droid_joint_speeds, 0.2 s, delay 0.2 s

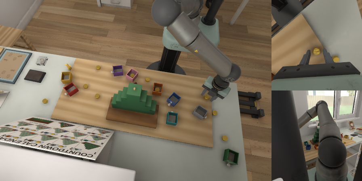R joints 29 60 68 124 -74 57 -68, 420 170 31, 0 0 -100, 47 88 0, 44. Torso joints 474. Base. Camera 858 -149 819, -45 -7 -89, -18 98 2

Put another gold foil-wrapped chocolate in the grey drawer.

[0.01, -0.01, 0.00, 0.01, 0.00, 0.00, 0.00, 0.60, 0.000, 0.000, 0.000, 0.00]
